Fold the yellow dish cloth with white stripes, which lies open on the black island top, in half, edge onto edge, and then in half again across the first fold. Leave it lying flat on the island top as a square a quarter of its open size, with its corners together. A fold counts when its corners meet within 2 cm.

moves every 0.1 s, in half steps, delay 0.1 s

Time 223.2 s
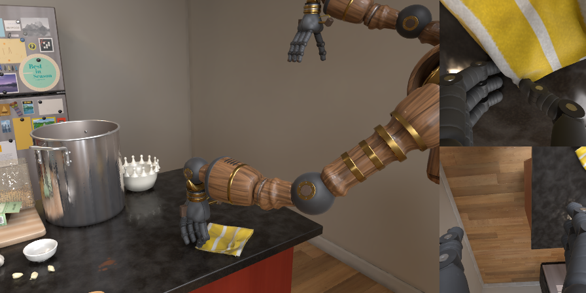C517 R580516581500600500417500444126t500425645i523574647m500574647r477574647e648488537 L481648490497600505553506416011t500511640i523483644m500483644r477483644e553586437

L498498504502502500500t500499501i500503500m500503500r500503500
Lt500502503i500501501m500501501r500501501
L500498504502502502500t500504503m500500501
L498500504502504502500r500500501
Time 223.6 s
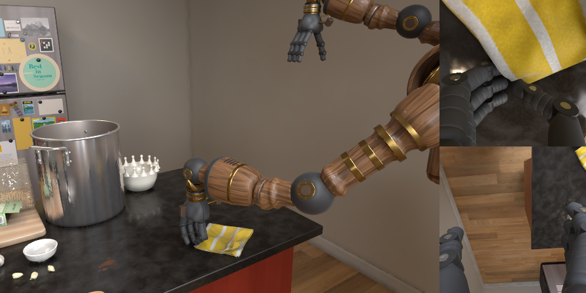C517 R581516581500600500417500444126t500425645i523574647m500574647r477574647e648488537 L481648491496600506552507415004t500509640i523487644m500486645r477487644e552586437

L498500504t500502502i500501501r500500501
L498498504502502500500t500502502i500500501m500500501
L500498502502502500500t500503502m500499501
Lr500500501
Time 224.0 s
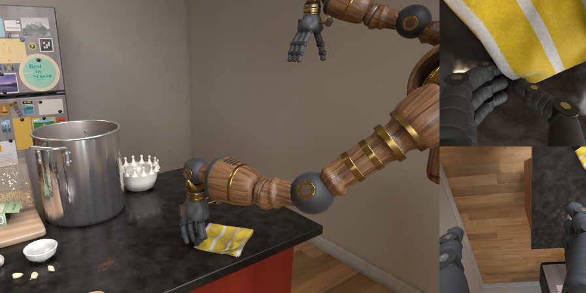C517 R581516581500600500417500444126t500425645i523574647m500574647r477574647e648488537 L480647492496600507550508414008t500511642i523487645m500486645r477487645e552585438

L500500498
Lt500503502i500499501r500499501
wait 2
L500500500502500502500t500503501
L500500500504500502500t500504501i500499500m500498501r500498500
L500500500t500506501i500497500r500497500
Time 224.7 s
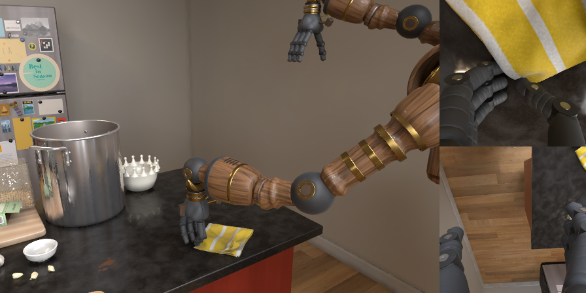C517 R581516581500600500417500444126t500425645i523574647m500574647r477574647e648488537 L480647492495600508550510414010t500513644i523486646m500485646r477486646e552586436

L498502502500500500500t500507501i500495500m500496500r500496500
L497502506496500498500t500509501i500495500m500496500r500495500
L497502506t500509501m500496500
L497500506506500503500t500511501i500495500m500495500r500495500
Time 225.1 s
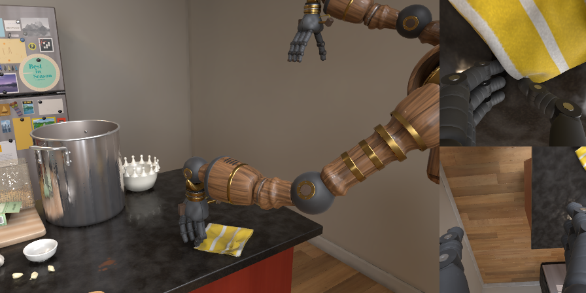C517 R581516581500600500417500444126t500425645i523574647m500574647r477574647e648488537 L479647493496600508550509414019t500519644i523481646m500481646r477481646e552585439

L498498504513500508500t500511501m500496500r500496500
L500498500515500510500t500512501i500495500m500495500r500495500
L500498500515502508500t500511500i500495500m500495500r500495500
L502498502513508508500t500512500i500495500m500495500r500495500
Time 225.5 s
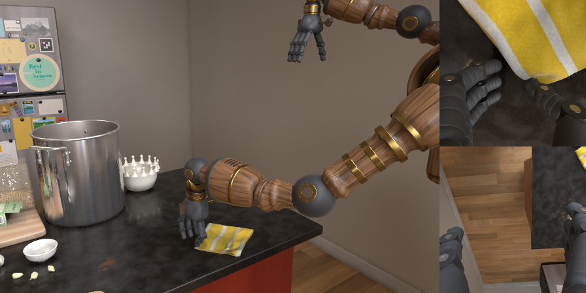C517 R581516581500600500417500444126t500425645i523574647m500574647r477574647e648488537 L479646494491598516549519415033t500528644i523476646m500476646r477476646e553587432

L502498504513516506500t500511500i500495500m500495500r500495500
L502498504511520505500t500511500i500495500m500495500r500495500
L502498504511522505500t500511500i500494500m500494500r500494500
L504498504512522503500t500509501m500495500
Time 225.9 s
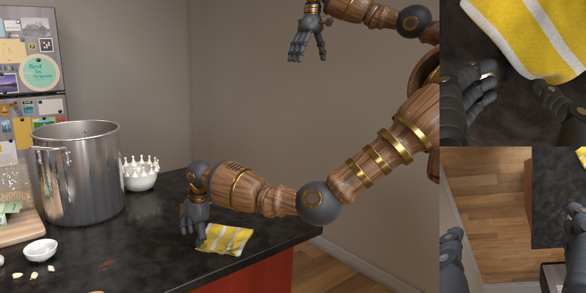C517 R581516581500600500417500444126t500425645i523574647m500574647r477574647e648488537 L479645495489596526538528412049t500537644i523470647m500470647r477470646e553588427

L504500504510524503500t500510501i500494500m500494500r500494500
L504500504510524503500
L504500502510524501500t500509500i500494500m500494500r500494500
L506502503510526501500
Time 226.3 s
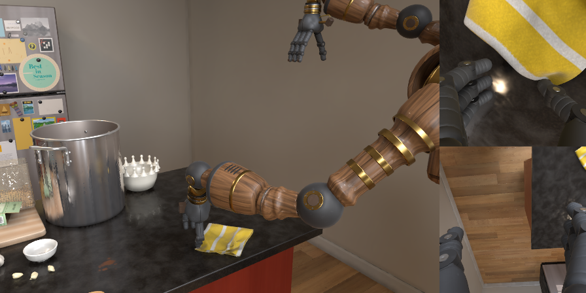C517 R581516581500600500417500444126t500425645i523574647m500574647r477574647e648488537 L480644496492594534521535409061t500543645i523464647m500464647r477464646e553587424

L505502505508526501500t500509500i500494500m500494500r500494500
L506500503508526501500i500496500m500496500r500496500
L506500503508528501500t500509500i500495500m500495500r500494500
L506502503504528500500i500496500m500496500r500496500
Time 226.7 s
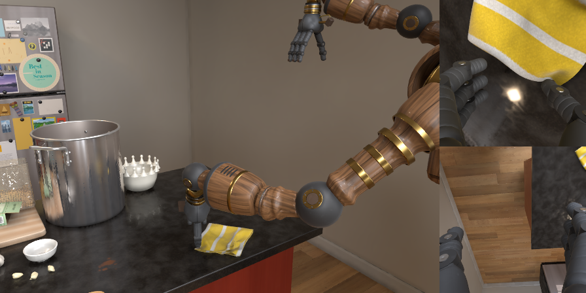C517 R581516581500600500417500444126t500425645i523574647m500574647r477574647e648488537 L482643498499592540503540408072t500548644i523459647m500459647r477459646e552586424

L507504505500528500500t500509500i500494500m500494500r500495500
L509504507496528500500i500496500m500496500r500496500
L509504507496528500500t500508500i500495500m500495500r500495500
L509504505496530502500t500508500i500496500m500496500r500496500
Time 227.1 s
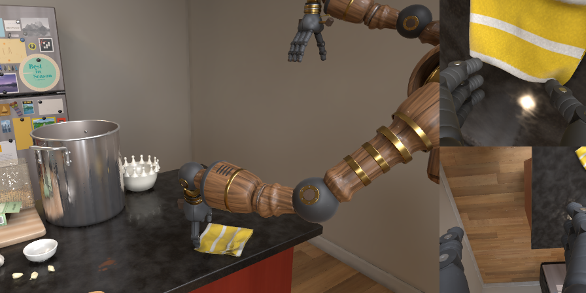C517 R581516581500600500417500444126t500425645i523574647m500574647r477574647e648488537 L484642499507592538484539409082t500553645i523453647m500453647r477453646e550584429

L512504503496530502500t500507500i500496500m500496500r500496500
L512504503496530502500t500507500i500496500m500496500r500496500
L512504503496528502500
L508504501498516500500
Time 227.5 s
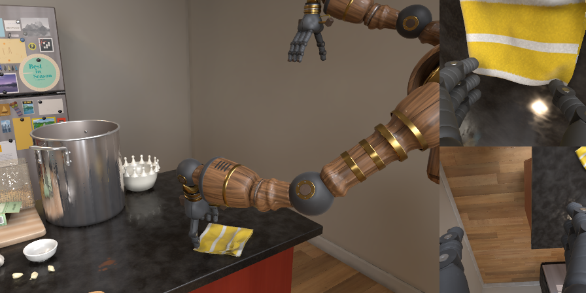C517 R581516581500600500417500444126t500425645i523574647m500574647r477574647e648488537 L486642499513594532463535414092t500559645i523449647m500449647r477449647e550583434

L502504500500506500500t500502500
Lt500500499
Lt500499500
Lt500497500
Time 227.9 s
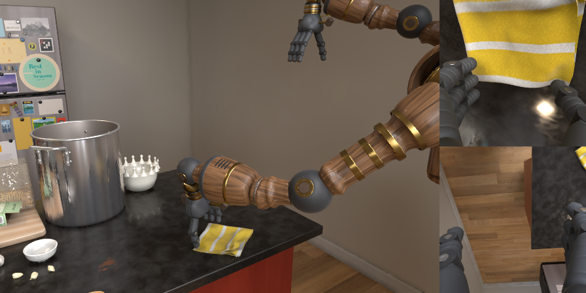C517 R581516581500600500417500444126t500425645i523574647m500574647r477574647e648488537 L487643499515594530459533415094t500559645i523448647m500448647r477448647e550583435

L500504504t500493501i500502500m500502500r500502500
L501504508502500498500t500494500
L503504510t500493500i500502500m500502500r500503500
L503504510t500487500i500506500m500506500r500506500
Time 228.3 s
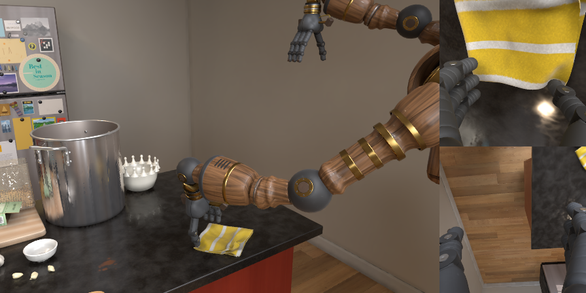C517 R581516581500600500417500444126t500425645i523574647m500574647r477574647e648488537 L487643501515594530459534415087t500554645i523449647m500449647r477449647e550583436

L501504510498500502500t500499500i500501500m500501500r500501500
L501506508491500505500t500498500i500502500m500502500r500502500
L503506506487500507500t500501500r500499500
L503506506485500506500t500503500i500498500m500498500r500498500
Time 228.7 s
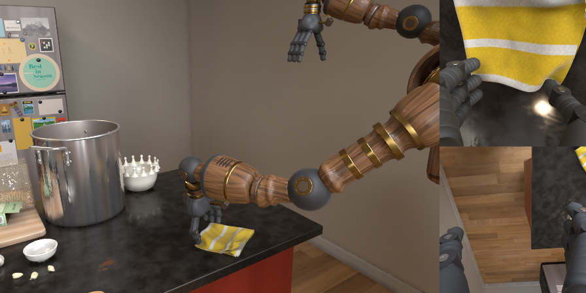C517 R581516581500600500417500444126t500425645i523574647m500574647r477574647e648488537 L488644502512596524458527413079t500549645i523452647m500452647r477452647e551584439

L502506504485500506500t500505500i500496500m500496500r500496500
L502506502487500509500t500506500r500496500
L502506502487500509500t500506500i500496500m500496500r500496500
L504506502487500507500t500506500
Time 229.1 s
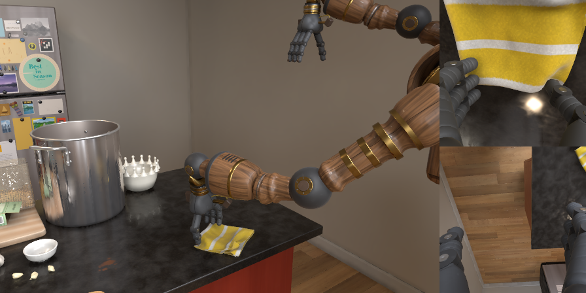C517 R581516581500600500417500444126t500425645i523574647m500574647r477574647e648488537 L488645503506599514457515411087t500553645i523448647m500448647r477448647e553585443

L504506502489500505500t500506500i500497500m500497500r500497500
L502504502492500503500t500506500
L502504504492500503500t500505500i500498500m500498500r500498500
L502504502494500503500i500498500m500498500r500498500
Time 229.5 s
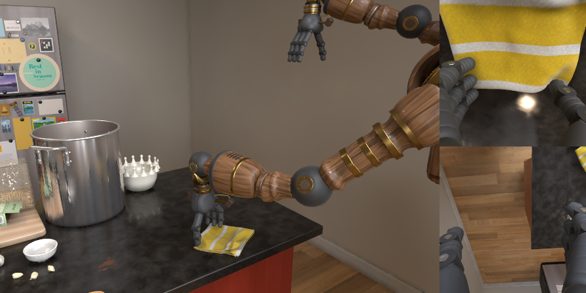C517 R581516581500600500417500444126t500425645i523574647m500574647r477574647e648488537 L488646503503600506457507410096t500559645i523445647m500445647r477445647e554585447

L502504502494500503500t500502499
L500504500496500504500
L500502500498500502500t500500499
Lt500499500
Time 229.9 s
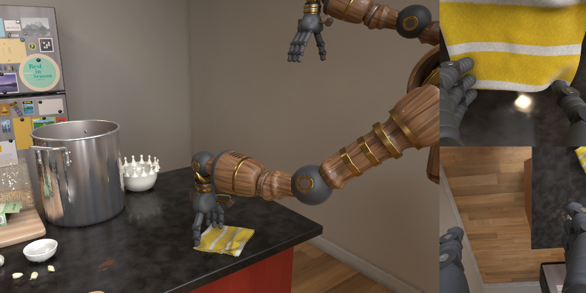C517 R581516581500600500417500444126t500425645i523574647m500574647r477574647e648488537 L488647503501600503457503410099t500561644i523444647m500444647r477444647e555585449

hold
Lt500498501
hold
Lt500497501
hold
L502502500498500502500
L502502502496500502500t500497500
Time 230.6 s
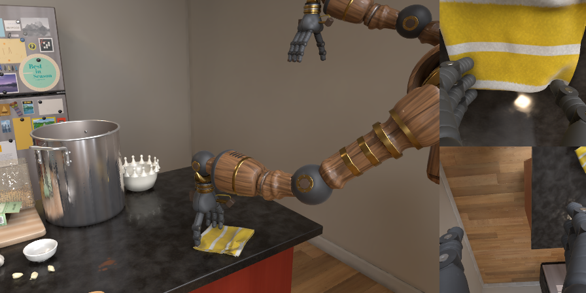C517 R581516581500600500417500444126t500425645i523574647m500574647r477574647e648488537 L488647503501600502457502410097t500559645i523444647m500444647r477444647e555585449

hold
L500502500500500500500t500499500
L498496496511500495500i500501500m500501500
L497488494521500490500t500497500i500504500m500504500r500503500
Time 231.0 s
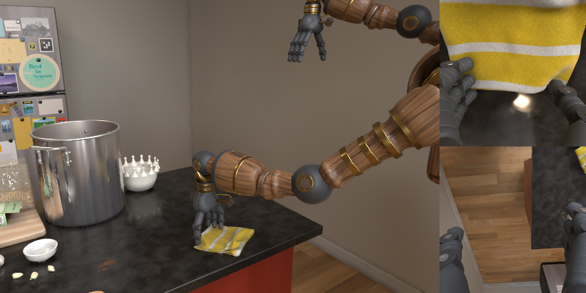C517 R581516581500600500417500444126t500425645i523574647m500574647r477574647e648488537 L488647504502600504457505410095t500557645i523444647m500444647r477444647e555585448

L495486491525498489500t500492500r500504500
L493488489523496489500t500483501i500508501m500508501r500509501
L495492489517496492500t500476499i500512500m500512500r500513500
L497496494511496495500t500503500i500502500m500502500r500502500
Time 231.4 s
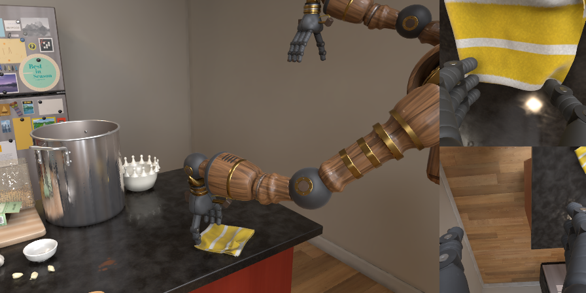C517 R580516581500600500417500444126t500425645i523574647m500574647r477574647e648488537 L487644502509598520460522411073t500543646i523452647m500452647r477452647e552584440

L496496496506496497500t500507499i500501499m500501499r500501499
L495498493504496496500t500508500i500502500m500502500r500502500
L495500491504494498500t500500499
L495500493506494499500t500496500i500505500m500505500r500505500
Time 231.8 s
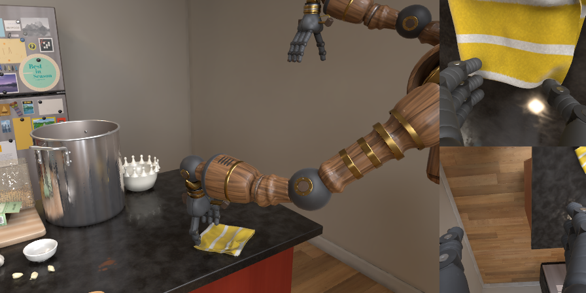C517 R581516581500600500417500444126t500425645i523574647m500574647r477574647e648488537 L486644501510596524463527411075t500548645i523455647m500455647r477455647e551584438

L497500492506496499500t500496500i500504500m500504500r500504500
L497500492504496498500t500496500i500505500m500505500r500505500
L497502494504498498500t500496500i500505500m500505500r500505500
L499502494t500495500i500505500m500505500r500505500
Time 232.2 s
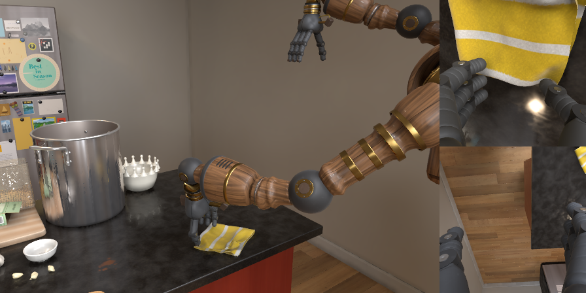C517 R581516581500600500417500444126t500425645i523574647m500574647r477574647e648488537 L485644499511595528466530411065t500543645i523460647m500460647r477461647e550584435

L499502494502500498500t500495500i500505500m500505500r500505500
L497504494500500500500t500495500i500505500m500505500r500505500
L498506496494500501500t500495500i500505500m500505500r500505500
L500506498487500505500t500495500i500504500m500504500r500504500
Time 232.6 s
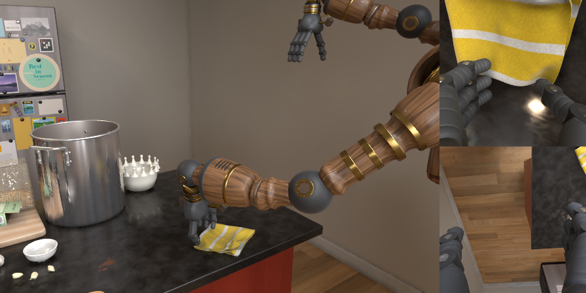C517 R581516581500600500417500444126t500425645i523574647m500574647r477574647e648488537 L485645498511596527466529410053t500536645i523466647m500466647r477466647e550584435

L500508502481500508500t500498500i500502500m500502500r500502500
L502508504479500508500t500492499i500505499m500505499r500505499
L502508504479500508500t500486497i500508498m500508498r500508498
L502508504479500510500
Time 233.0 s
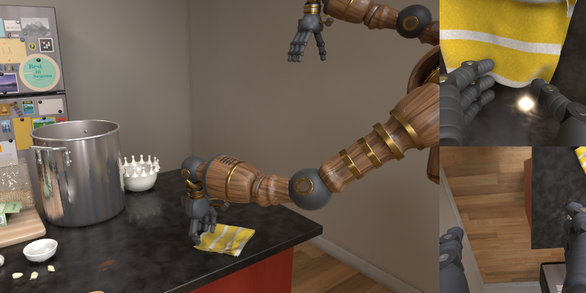C517 R581516581500600500417500444126t500425645i523574647m500574647r477574647e648488537 L485646498505599512465513407040t500529644i523471646m500471646r477472646e552584441

L502506502481500508500t500493499i500505500m500505500r500505500
L502504502485500506500
L502500500492500503500t500501502m500502501
L502502498496500502500t500502501
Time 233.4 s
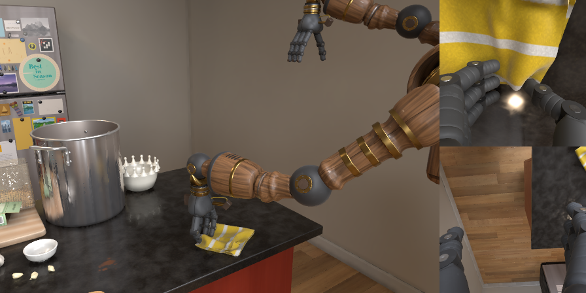C517 R581516581500600500417500444126t500425645i523574647m500574647r477574647e648488537 L485647498500600501465501407028t500522643i523476646m500476646r477476646e553584446

L500502498t500502501i500501500r500501500
hold
Lt500502501
Li500500501
hold
L500502500500500498500t500503501i500498501m500497501r500497501
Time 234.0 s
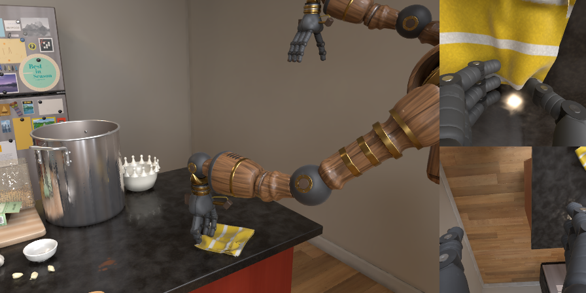C517 R581516581500600500417500444126t500425645i523574647m500574647r477574647e648488537 L485647498500600501465501406030t500525644i523476646m500477646r477477646e554585447

L500502502502500498500t500504501i500497501m500496501r500496501
L502502502t500511500i500489500m500489500r500489500
L502500502t500504500i500495500m500495500r500496500
L504502504t500511500i500488500m500488500r500491500
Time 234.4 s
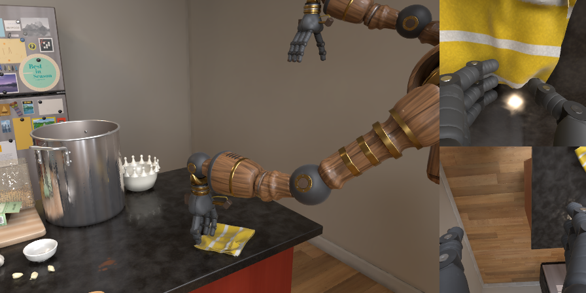C517 R581516581500600500417500444126t500425645i523574647m500574647r477574647e648488537 L485647499501600502465502407043t500531645i523471646m500470646r477470646e553584447

Lt500510500i500489500m500489500
L502500502t500510500i500489500m500489500
Lt500508500i500492500m500492500
Lt500506500i500495500
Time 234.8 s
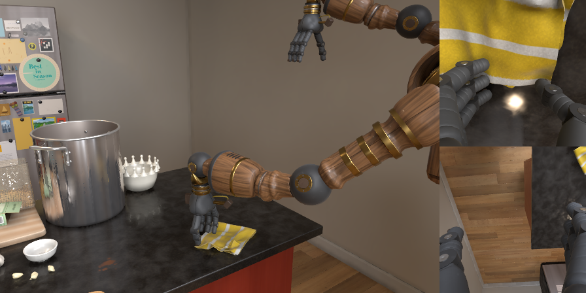C517 R581516581500600500417500444126t500425645i523574647m500574647r477574647e648488537 L486647500501600502465502407062t500540645i523461646m500460646r477464647e554584447

Lt500501500r500501500
Lt500492499i500504500m500504500r500503499
Lt500484498i500508500m500508500r500507499
Lt500478496i500512499m500512499r500510498
Lt500484497i500511499m500510499r500509499
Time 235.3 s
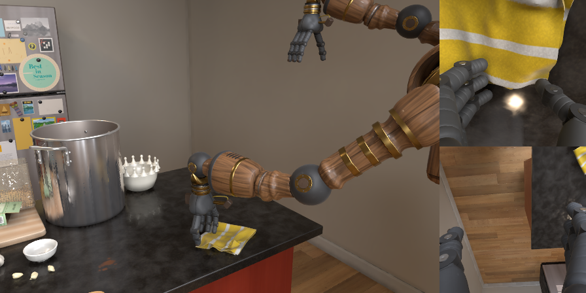C517 R581516581500600500417500444126t500425645i523574647m500574647r477574647e648488537 L485647500501600502465502407051t500533644i523464646m500464646r477468646e554584447

Lt500491499m500508500r500507500
Lt500498501i500505500m500505500r500505501
Lt500501502
L500500500t500502502
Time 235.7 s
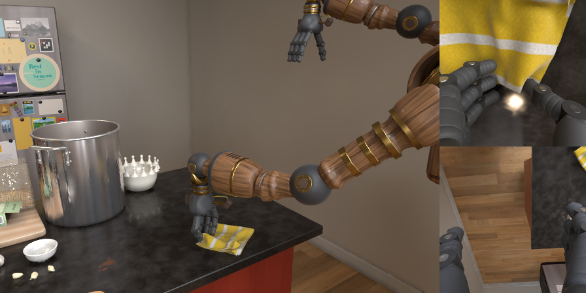C517 R581516581500600500417500444126t500425645i523574647m500574647r477574647e648488537 L485647500501600502465502407031t500522643i523473646m500473646r477477646e554584447

Li500502500m500502500
Lt500502501m500502501
Li500501501m500501501
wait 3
L500490498
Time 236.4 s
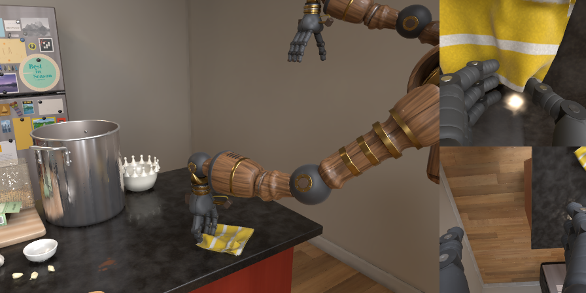C517 R581516581500600500417500444126t500425645i523574647m500574647r477574647e648488537 L485647500501600502465502407032t500524644i523475647m500474646r477478646e554584447

L500476498t500501500
L500464500
L502460500500498500500
L508470501498486500500t500504501i500497500m500497500r500496501
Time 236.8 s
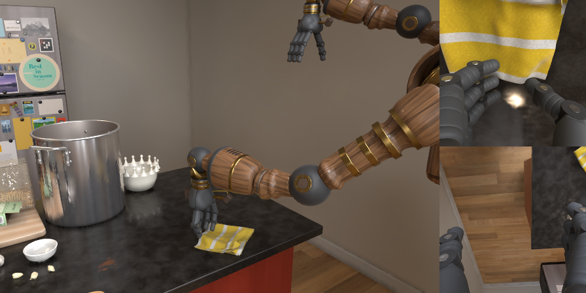C517 R580516581500600500417500444126t500425645i523574647m500574647r477574647e648488537 L485640499501600502465502406033t500525644i523475647m500474646r477478646e553584445

L514482500498474502500i500498500m500498500
L516488500498470502500t500513500i500489500m500489500r500486500
L518490500498470500500t500504500i500497500m500498500r500495500
L520490500498470498500t500510500i500491500m500491500r500489500
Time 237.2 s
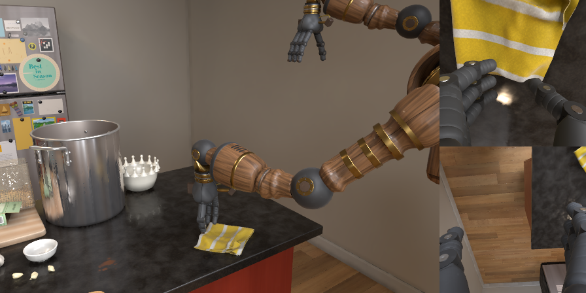C517 R581516581500600500417500444126t500425645i523574647m500574647r477574647e648488537 L489637499500600500486500401047t500533645i523468647m500468647r477469647e554586444

L520490498500468500500t500504500i500497500m500497500r500497500
L522490499500468500500t500512500i500489500m500489500r500489500
L522494499500470500500t500504500i500497500m500497500r500497500
L522496499500470500500t500510500i500491500m500491500r500491500
